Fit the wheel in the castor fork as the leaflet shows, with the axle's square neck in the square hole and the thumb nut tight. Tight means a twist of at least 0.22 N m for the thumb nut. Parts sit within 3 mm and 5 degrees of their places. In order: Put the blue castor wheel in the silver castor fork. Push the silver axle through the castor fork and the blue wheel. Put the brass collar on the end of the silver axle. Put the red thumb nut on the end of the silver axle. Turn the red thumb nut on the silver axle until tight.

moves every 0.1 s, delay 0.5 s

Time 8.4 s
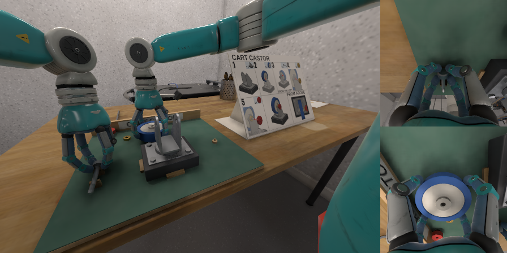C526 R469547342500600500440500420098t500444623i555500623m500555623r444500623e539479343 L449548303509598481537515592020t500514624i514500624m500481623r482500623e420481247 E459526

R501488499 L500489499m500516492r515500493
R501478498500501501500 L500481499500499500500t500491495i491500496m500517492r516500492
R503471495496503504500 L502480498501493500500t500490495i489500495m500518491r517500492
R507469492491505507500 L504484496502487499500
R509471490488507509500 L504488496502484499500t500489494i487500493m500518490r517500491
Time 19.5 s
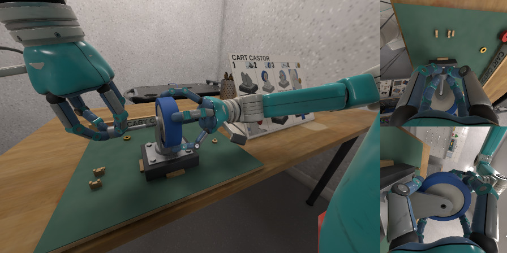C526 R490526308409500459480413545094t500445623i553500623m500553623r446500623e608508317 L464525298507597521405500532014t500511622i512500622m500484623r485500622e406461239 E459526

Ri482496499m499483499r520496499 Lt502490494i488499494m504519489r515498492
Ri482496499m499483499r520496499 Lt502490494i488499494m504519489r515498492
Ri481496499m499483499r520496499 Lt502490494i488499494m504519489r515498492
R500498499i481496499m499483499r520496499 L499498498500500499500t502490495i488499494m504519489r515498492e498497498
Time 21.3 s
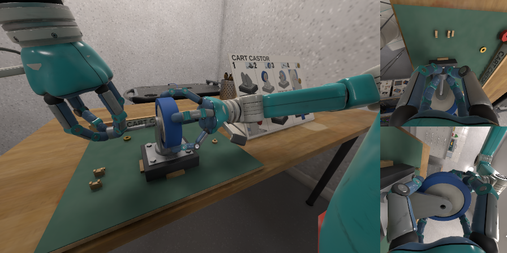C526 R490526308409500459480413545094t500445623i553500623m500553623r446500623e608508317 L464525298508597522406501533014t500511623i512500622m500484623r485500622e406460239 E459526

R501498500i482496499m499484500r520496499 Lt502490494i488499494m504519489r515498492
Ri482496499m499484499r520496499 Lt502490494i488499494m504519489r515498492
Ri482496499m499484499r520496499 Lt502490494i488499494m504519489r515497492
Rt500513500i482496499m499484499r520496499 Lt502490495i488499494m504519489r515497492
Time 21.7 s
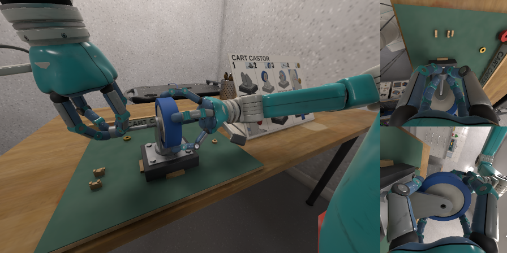C526 R490526308409500459480413545094t500445623i553500623m500553623r446500623e607508317 L464525299506598521405499532014t500511623i512500622m500484623r485500622e408460240 E459526

Ri482496499m499484500r520496499 Lt502490495i488499494m504519489r515497492
Ri482496499m499484500r520496499 L502497500500500501500t502491495i488499494m504519489r515497492
Ri482496499m499484500r520496499 L503497501499500502500t502490494i488499494m504519489r515497492
Ri482496499m499484500r520496499 L505497501t502490494i488499494m504519489r515497492
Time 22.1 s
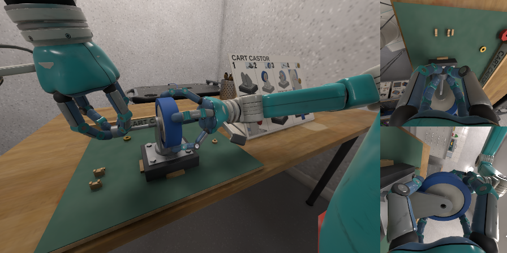C526 R490526309409500459480413545094t500445623i553500623m500553623r446500623e607508317 L465525299506598521405499532014t500511623i512500622m500484623r485500622e409460241 E459526

Ri482496499m499484500r520496499 L506498501500500500500t502490494i488499494m504519489r515497492
R500498499i482496499m499484500r520496499 L508498503t502490494i488499493m504519489r515497492
Ri482496500m499484500r520496500 L511498504t502490495i488499494m504519489r515497492
Ri482496500m499484500r520496500 L513498505t502491495i488499494m504519489r515497492
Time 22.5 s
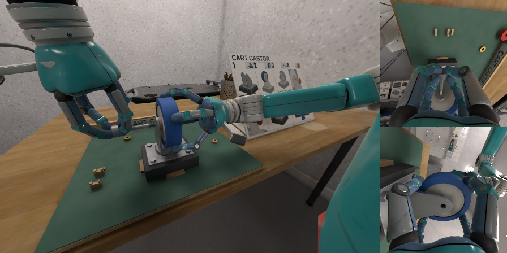C526 R490526309409500459480413545094t500445623i553500623m500553623r446500623e608508317 L466524299505598521405498532014t500511623i512500622m500484623r485500622e409459241 E459526

Ri482496499m499484500r520496499 L513498505t502491495i489499494m504519489r515497492
Ri481496499m499484500r520496499 L511498504t502490494i488499494m504519489r515497492
Ri481496499m499484500r520496499 L509497503t502490494i488499494m504519489r515497492
Ri482496499m499484500r520496499 L507497502t502490495i488499494m504519489r515497492
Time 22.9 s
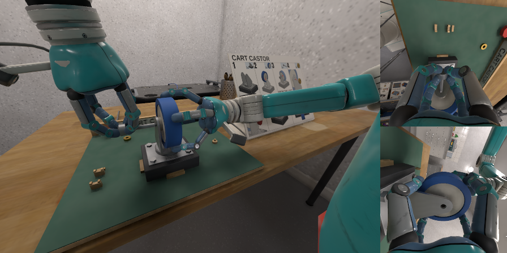C526 R490526309409500459480413545094t500445623i553500623m500553623r446500623e608508317 L469524300504598520405497532014t500511622i512500622m500484623r485500622e412459242 E459526

Ri482496499m499484500r520496499 L505498501t502491495i488499494m504519489r515497492
Ri482496499m499484499r520496499 Lt502491495i488499494m504519489r515497492
Ri482496499m499484499r520496499 L502498500t502491495i488499494m504519489r515497492
Ri482496499m499484499r520496499 Lt502491495i488499494m504519489r515497492
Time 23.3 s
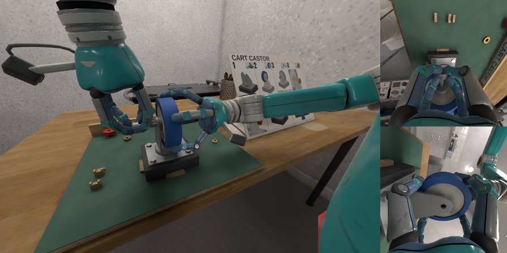C526 R490526309409500459480413545094t500446623i553500623m500553623r446500623e607508317 L473524302504598520405497532014t500511622i512500622m500484623r485500622e416460245 E459526

Ri482496499m499484500r520496499 Lt502491495i488499494m504519489r515497492
Rt500512500i486497500m499484500r515497500 Lt502491495i488499494m504519489r515497492
Rt500507501i492497501m499489501r509497501 Lt502491495i488499494m504519489r515497492
Rt500500503i512498501m499501503r490498501 L500498499t502491495i488499494m504519489r515497492
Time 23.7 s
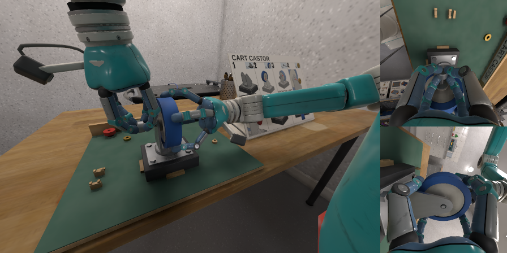C526 R490526308409500459480413545094t500446623i553500623m500553623r446500623e607508317 L475524303504598520405497532014t500511623i512500622m500484623r485500622e418460246 E459526

Rt500489502i531499493m500509502r477499497 Lt502491495i488499494m504519489r515497492
Rt500485500i538500487m500518499r466500490 Lt502491495i488499494m504519489r515497492
Rt500486498i527500489m500517498r472500488 Lt502491495i488499494m504519489r515497492
Ri514500492r483500491 Lt502491495i488499494m504519489r515497492
Rt500496499i508500494r490500493 Lt502491495i488499494m504519489r515497492
Rr493500495 Lt502491495i488499494m504519489r515497492
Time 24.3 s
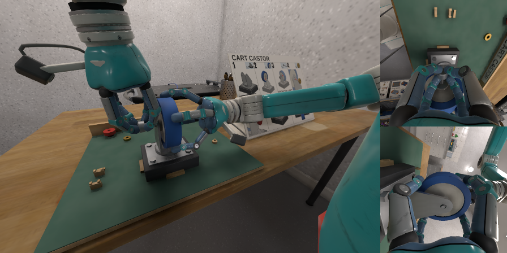C526 R490526309409500459480413545098t500444625i559500624m500554625r442500624e607508317 L475524303504598520405497532014t500511623i512500622m500484623r485500622e419460246 E459526

R502499500r495500496 Lt501493496i491499495m503515492r512497494
R509499504 Lt500498499i497500499m501505498r504499499
R518498508t500503500m500497500 Lt500501500i501500500m500499500r499500500
R523495510502498500500t500504501m500494502 Lt500502500i502500500m500498500r498500500
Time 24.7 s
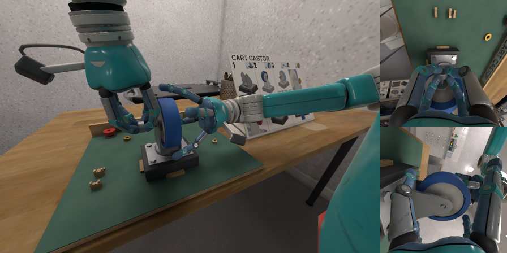C526 R490526308409500459480413545126t500428624i592500612m500572623r410500613e607508317 L475524303504598520405497532014t500511623i512500622m500484623r485500622e419460246 E459526

R522493510505496499500t500503500m500497500 Lt500503500i503500500m500497500r497500500
R510487508509493498500t500509499m500491499 Lt500504500i504500500m500497500r496500500
R499482505512490497500t500503501m500498501 L500497499t500511500i510500500m500491499r491500500
R494480504514489497500t500506501i498500501m500491502r502500502 L499490498m500493499r494500500
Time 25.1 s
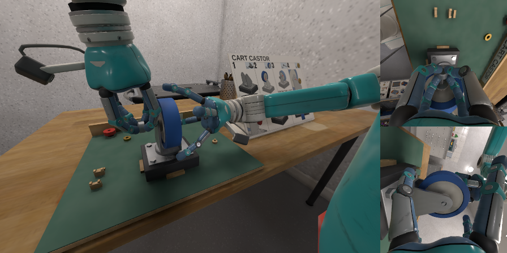C526 R492526310409500459480413545126t500427623i596500609m500573623r404500609e609508316 L475524303504598520405497532015t500511623i513500623m500483623r484500623e419460246 E459526

R493480503514489496500t500503499i500500499m500497499r500500499 L499482497500500499500m500497500
R493480503514488496500t500508498i501500499m500493498 L499484496500498493500t500503500
R492480503515488496500t500508499m500494498 L497491496499497488500
R491482504514489497500t500508500m500491499 L495497498499496484500
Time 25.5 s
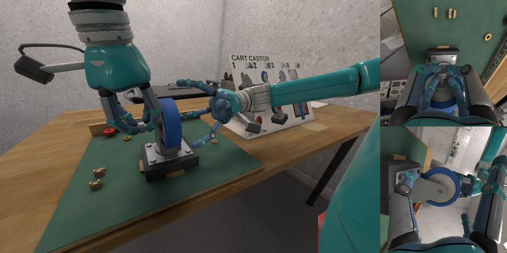C526 R499522314412506453475409534116t500435624i596500609m500565624r404500609e612499317 L475524303504598520405497532023t500515623i517500623m500479623r481500622e418460246 E459526

R491483504514489497500t500507500m500489500 L496500498499496483500
R490484504514488496500t500506500m500488500 L497501498499496483500
R488485504514488496500t500506500m500488497 L496502498499495483500
R486488505514489497500t500506500m500488494 L496502498499495482500
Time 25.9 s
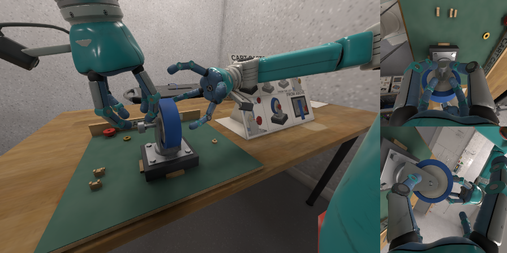C526 R496515315423523441466406509104t500441623i596500608m500558624r406500611e606489326 L475519302511597520405504530036t500524623i524500623m500474623r476500623e415458245 E459526

R485490505515489497500t500507500m500488490 L497502498499496482500
R484491506515488496500t500507497m500488490 L497502499499496482500
R483492506514488496500t500508494m500489493 L497502499499495483500
R481494506514489496500t500510492m500490497 L497503498499495483500
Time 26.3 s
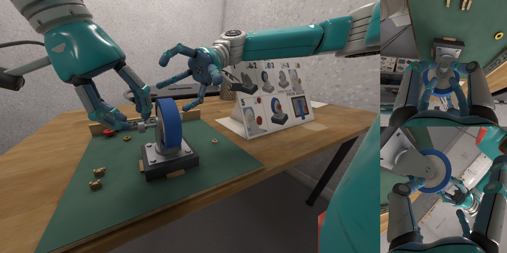C526 R492509317435540435462409482083t500450623i597500608m500546623r407500612e598483333 L473520301534592520407529524036t500524623i525500623m500475623r476500623e406466239 E459526

R480496507514489497500t500512490m500496499 L498502497499496482500
R480496508514489497500t500511493m500496500 L497502498499496482500
R479497508515489496500t500508496 L497502499499495483500
R479497508515488496500t500505499 L498503498499495483500
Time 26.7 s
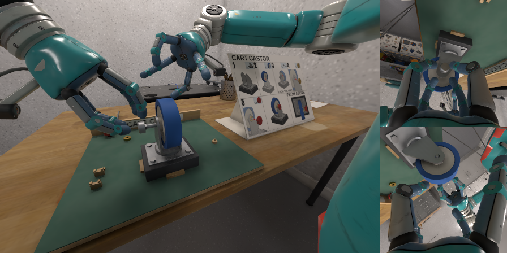C526 R485506320450558436463418456059t500458622i597500608m500531613r407500612e585481340 L472521301556580522417553517036t500524623i525500623m500475623r476500623e398477233 E459526

R480498507514488497500 L498503498499496483500
R480499507514489497500t500495502i499500501m500495498r497500497 L497503498499496482500
R480499508515489497500t500502500i499500500m500499500r498500498 L498502498499496482500
R479501507515489497500i499500500 L498503497499495483500
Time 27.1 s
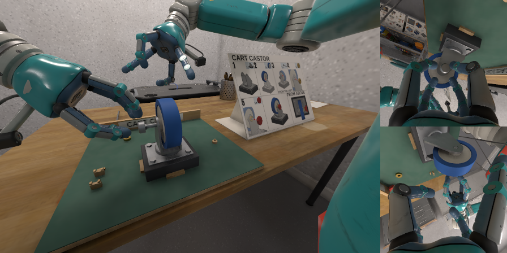C526 R477505324464573442468432434039t500472612i597500608m500524611r407500612e569479344 L471522300573563525433574511036t500524623i525500623m500475623r476500623e394490226 E459526

R480505507514489496500i501500500m500502501r498500498 L498503498499495483500
R481511507514489496500r498500498 L498503498499496482500
R481516507515489497500r498500498 L498503498499496483500
R481525506515489497500 L498503498499495484500
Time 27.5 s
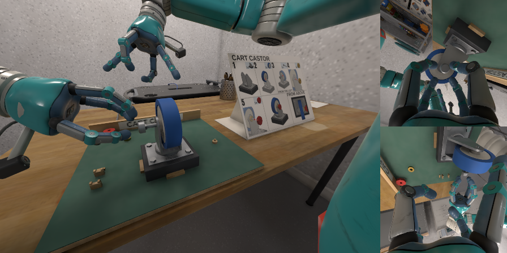C526 R468505328478586454478450416035t500473612i596500609m500521611r408500612e552475345 L470524300586542529455589505036t500524623i525500623m500475623r476500623e394503219 E459526

R483533505514489497500 L499502498499496486500
R485542504513490497500r496500497 L499502499500497490500
R488546504511491497500 L500500499500498494500
R491540502509493498500 L501499499500499496500
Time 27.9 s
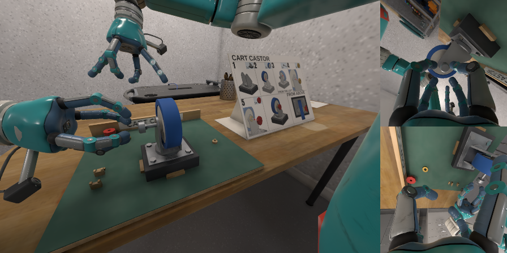C526 R459509332489595471492470405032t500477611i596500608m500522611r409500613e537471343 L469525299592519535479598501036t500524623i525500623m500475623r476500623e398516212 E459526

R494531501507495499500r497500497 L501499499500500498500
R496519501505496500500r497500497
R498511501503498500500r497500497
R499506500502499500500 L500499500500500500500
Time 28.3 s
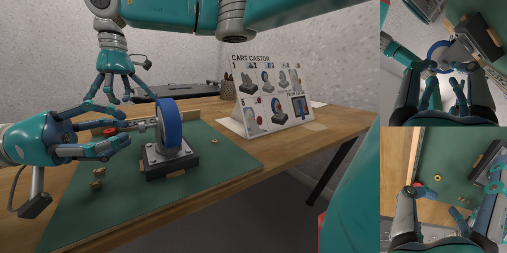C526 R452526334498599489506490401032t500477611i596500608m500522611r409500613e526474340 L468526299592503540497600500036t500524623i525500623m500475623r476500623e403526207 E459526

R500503499r497500497
Rr497500497
L501498499
hold
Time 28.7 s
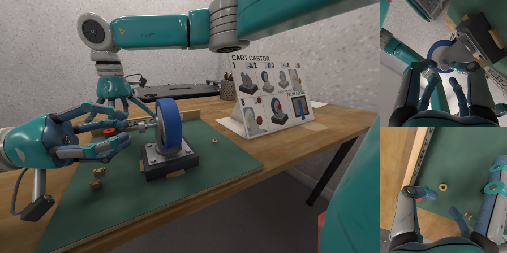C526 R449538336500600498514498401032t500477611i596500608m500522611r407500612e521480337 L468526299592500540500600500036t500524623i525500623m500475623r476500623e404527207 E459526

Rr495500495
R501500500 L501499500
R501508500 L507499503
R502517500r497500497 L513499506
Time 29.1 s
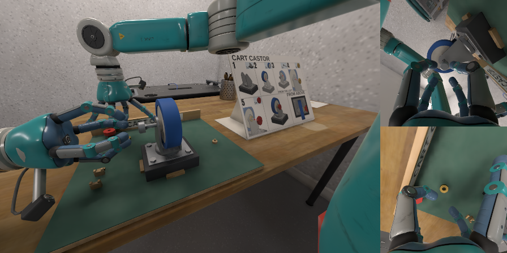C526 R449540336500600500515500401032t500477611i596500608m500522611r408500612e521481337 L468526299592500540500600500036t500524623i525500623m500475623r476500623e404527207 E459526

R502522500r497500497 L513499506
R502522500 L510499504t500496500i497500500m500504500r503500500
R501517499 L507499501i496500500m500505500
R500511499t500504500m500496500 L505499500t500496500m500505500r504500500
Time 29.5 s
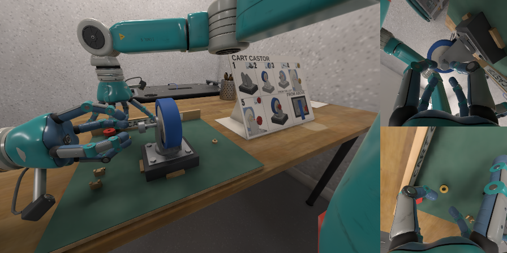C526 R449541336500600500515500401032t500477611i596500608m500522611r407500611e521481337 L469526299592500540500600500036t500524623i525500623m500475623r476500623e404527207 E459526

R500506499t500505500m500495500 Lt500496500i496500500m500505500r504500500
R500502500m500495500 Lt500496500i496500500m500505500
R500500500t500504500m500495500 Lt500496500i496500500m500505500r504500500
Rt500504500m500495500 Lt500496500i496500500m500505500r504500501
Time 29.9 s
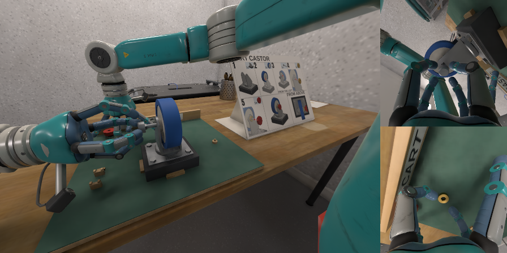C526 R449550336500600500515500401032t500477611i596500608m500522611r407500612e521486336 L474526302592500540500600500033t500523623i524500623m500476623r477500623e406527210 E459526

Rm500495500 Li496500500m500505500
Rm500499500 Lt500501500i496500500m500501500r505500500
Rt500501498i499500501m500496497r497500497 Li495500500r500500499
Rt500504496i496500503m500492494r499500500 Lt500497499i498500499m500505498r504500498
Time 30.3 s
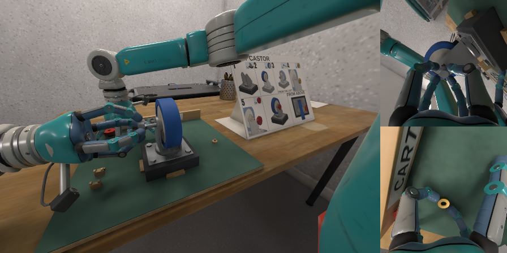C526 R449553336500600500514500401023t500482611i596500608m500518611r407500612e521488336 L474526302592500540500600500022t500518623i519500623m500482623r481500623e407527210 E459526

Rt500506495i495500504m500488492r502500502 Lt500492497i492500496m500512495r510500495
Ri495500504m500490493r505500503 Lt500488495i486500492m500517491r516500492
R501497500i495500504m500490494r505500504 L501498500t500491496i489500494m500514493r513500494
R501488500i495500504r505500504 L505498502497500498500
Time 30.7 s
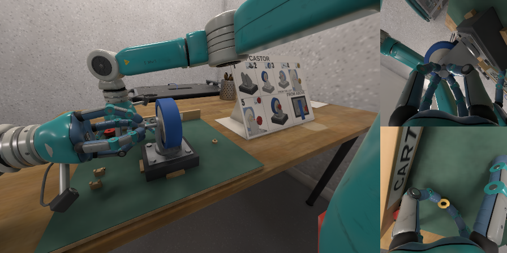C526 R449553336500600500515500401018t500484612i596500608m500516612r407500612e521488336 L474527302592500540500600500020t500517624i516500623m500484624r483500624e407527210 E459526

R502477499i494500504r506500504 L510498504494500497500
R505465498497502502500i494500504r504500503 L512498504493500497500
R510456498493504504500i494500504 L511498503492500497500t500490495i488500494m500515492r514500493
R511450498492504506500i494500503r503500502 L509498502492500496500t500489494i487500493m500516491r516500492
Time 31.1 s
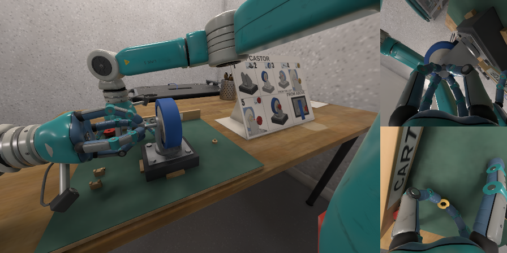C526 R449553336500600500515500401017t500484610i591500612m500514610r410500613e521488336 L474526302592500540500600500017t500516623i514500623m500486623r484500623e407527210 E459526

R511448496491505507500i494500503r501500500 L506498502493500497500t500490495i488500494m500515492r514500493
R513449495490506507500i494500503 L502497501
R517451495489507508500i495500502r501500500 L501496501500500500500
R521458493487508509500i496500502r504500502 L500496501502500500500r515500493
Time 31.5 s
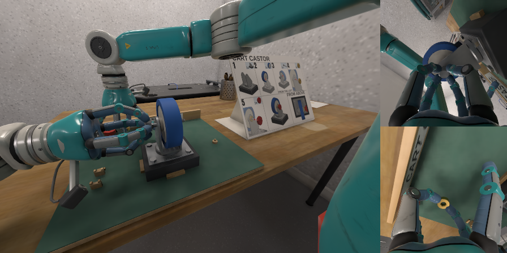C526 R451542336498600497512497401017t500484610i585500617m500514610r415500617e523483337 L478526303592500540504599491017t500516623i514500622m500486623r484500623e408527212 E459526

R524467492486508509500r505500503 Lt500491496i489500495m500514493r513500494
R526476492486508509500 L501498500500499500500t500489495i488500494m500515492r515500493
R526483491486508510500r504500502 L502500497498499499500t500488494i486500493m500517491r516500492
R527489490486508510500 L502501496497500498500i485500492r517500491
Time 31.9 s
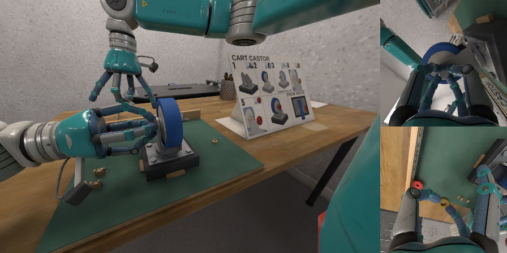C526 R456520334486598483505484401017t500484610i578500620m500514610r417500618e534476342 L479526304592500540508598483016t500515623i514500622m500486623r484500623e408526214 E459526

R528493490486508510500 L502501497
R528496490487508510500 L502499497t500488494
R529498490486509510500 L502497497m501518490
R529499490486508510500 L502496497501500501500
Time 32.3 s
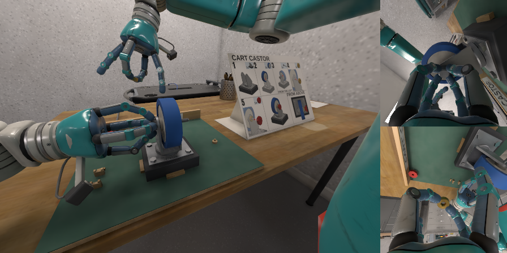C526 R466507330470589467497465407016t500484610i575500622m500514610r421500621e550474345 L479526304591500541508598483016t500516623i514500623m500486623r484500623e408526214 E459526

R529500489486508510500 L502496498502501501500
R528501489486508510500 L501498499502501501500
R527503490487508510500 L501500501502501501500
R524506491487508510500e539505477 L501501502
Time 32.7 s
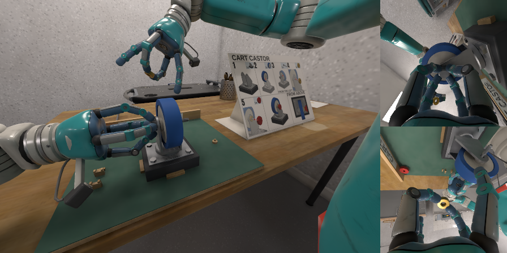C526 R477505326452575455492445417016t500484610i575500622m500514610r423500622e571477344 L479526304591499541509598481016t500515623i514500622m500486623r484500623e408526213 E459526

R522510491486509510500e533509477 L500500502501500500500
R521514493486509510500e530511477 L501499501499499499500
R519517494486508510500 L502498499i486500493m501518490
R516520494486508510500 L502498499499500500500
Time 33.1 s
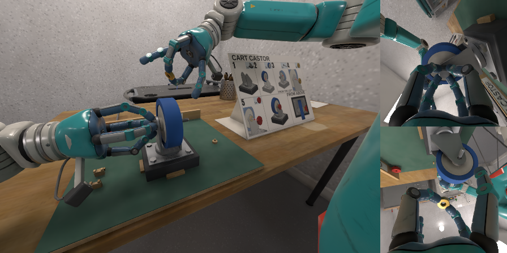C526 R489505321435556448492428431016t500484610i575500622m500514610r423500622e592478336 L479526304591500541508598483016t500515623i514500622m500486623r484500623e408526213 E459526

R513523494486508511500
R512525495486508510500 L501498499
R511525495487508510500 Lm501518490
R506521494489507508500 Lm501518490
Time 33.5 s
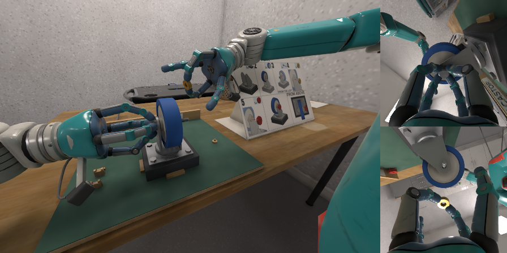C526 R498510318421535449496415448016t500484610i575500622m500514610r423500622e607481326 L479526304591499541509598483016t500515623i514500622m500486623r485500623e408526214 E459526

R500515493492505506500 Lm501518490
R495507494495503503500 Lm501518490
R493501495 Lm501518490
R494499497 Lm501518490
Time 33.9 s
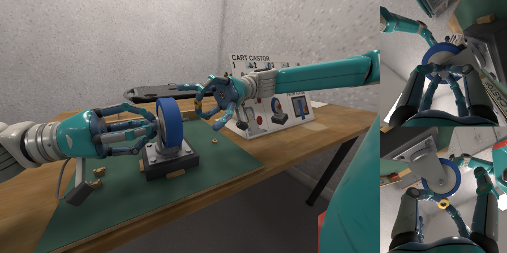C526 R503520316412511454505406467016t500484610i575500622m500514610r423500622e615496316 L479526304591500541508598482016t500515623i514500622m500486623r485500623e408526214 E459526

R496499498 Lm502518490
Lt500487493m502518490
R500498499 Lm502518490
Lm502518490
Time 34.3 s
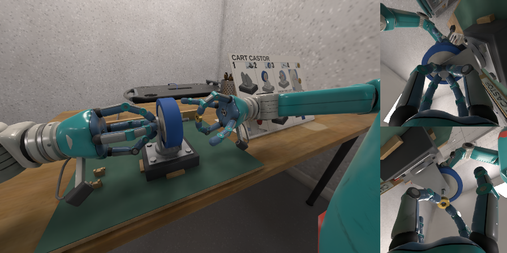C526 R503526314408500460510403477016t500484610i575500622m500514610r423500622e616508307 L479526304591500541508598482016t500515623i514500622m500486623r485500623e408526214 E459526

Lm502518490
Lm502518490
R498498498 Lm502518490
R495498498 Li487500493m502518490
R495498497 Lm502518490
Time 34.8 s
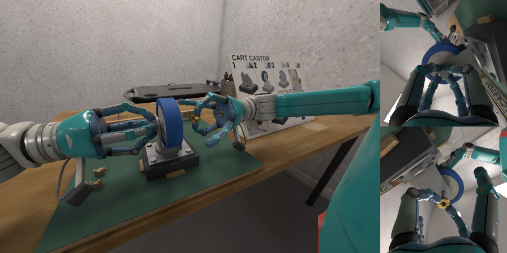C526 R501526313408500460510403477016t500484610i575500622m500514610r423500622e615509308 L479526304591500541508598482016t500515623i514500622m500486623r485500623e408526214 E459526

R495498497 Lm502518490
R495498497 Lm502518490
R495498497 Lm502518490
R494498497 Lm502518490
R493498496 Lm502518490
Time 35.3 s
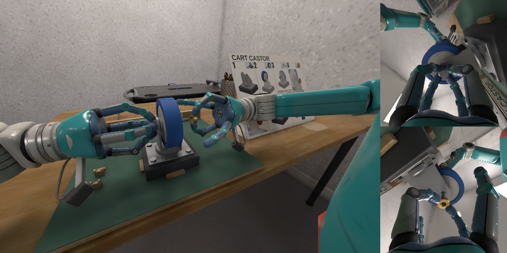C526 R500526313408500460510403477016t500484610i575500622m500514610r423500622e614509309 L479526304591500541508598482016t500515623i514500622m500486623r485500623e408526214 E459526

R492499495 Lm502518490
R492499496 Li487499494m502518490
R495498498 Lm502518490
R499498499 Lm502518490
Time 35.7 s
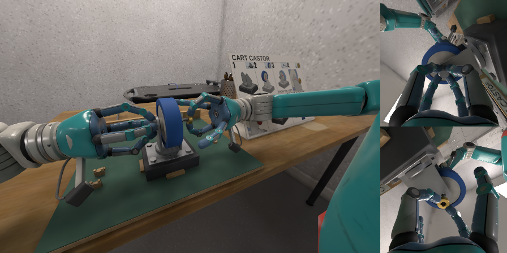C526 R497526312408500460510403477016t500484610i575500622m500514610r423500622e613510310 L479526304591500541508598482016t500515623i514500622m500486623r485500623e408526214 E459526

Lm503518490
Lm503518490
Rt500505498m500493496r501500500 Lm503518490
R501498499499500500500t500502499m500497499 Lm503518490
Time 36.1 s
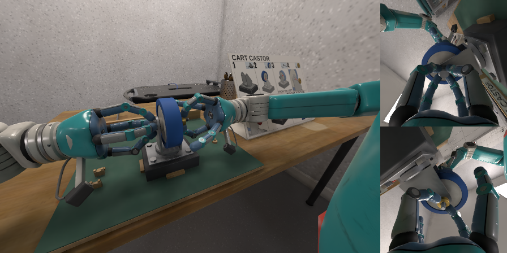C526 R494526310408500460510403477016t500484610i575500622m500514610r423500622e611512311 L479526304591500541508598482016t500515623i514500622m500486623r485500623e408526214 E459526

Rt500499500m500501500r499500500 Lm503518490
Rt500498500m500502500r499500500 Lm503518490
R500498500501500500500t500496499m500503499 Lm503518490r517499491
R501499500t500496500m500504500 Lm503518490r517499491
R503499500t500490501i510500495m500510500r491500495 Lm503518490r517499491
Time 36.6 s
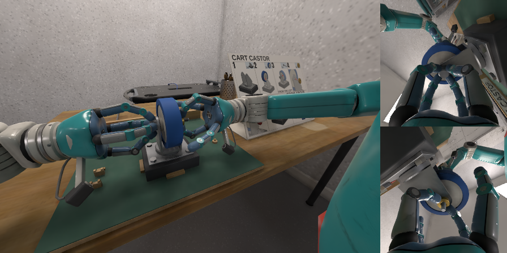C526 R493526310408500460510403477017t500484611i575500622m500514611r424500622e610512312 L479526304591500540508598482016t500515623i514500623m500486623r485500623e408526214 E459526

R505498501t500493501i512500494r486500491 Lt501487493m503518490r517499491
R507498502i512500493r486500491 Lt501487493m503518490r517499491
R513499505i511500492r490500493 Lt501487493m503518490r517499491
R519498508i510500493r493500494 Lt501487493i487499493m503518490r517499491
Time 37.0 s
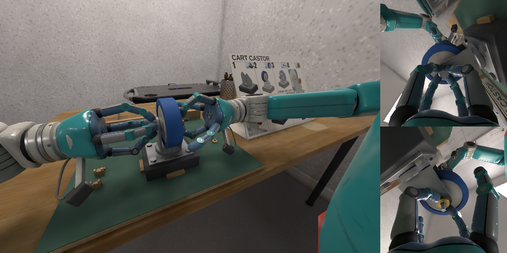C526 R493526310408500460510403477022t500481610i575500622m500517610r423500622e611512312 L479526304591500540508598482016t500515623i514500623m500486623r485500623e408526214 E459526

R519498508i508500494r495500496 Lt501487493i487499493m503518490r517499491
R515498506m500501500 Lt501487493i487499493m503518490r517499491
R508498503 Lt501487493m503518490r517499491
R503499500500500501500 Lt501487493m503518490
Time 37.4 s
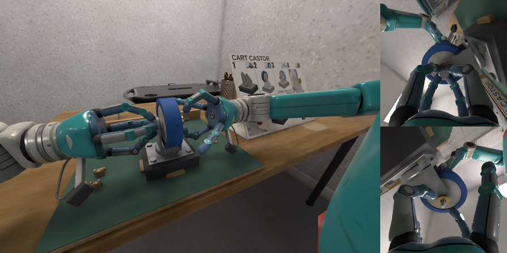C526 R496526311408500460510403477038t500474611i587500616m500525611r410500614e612511311 L479526304591500540508598482016t500515623i514500623m500486623r485500623e408526214 E459526

Lt501487493i487499494m503518491
Lt501487493i487499494m503518491r516499492
Rm500500501 Lt501487493i487499494m503518490r516499492
Rt500495504i497500502m500505505r503500502 Lt501487493i487499494m503518490r516499492
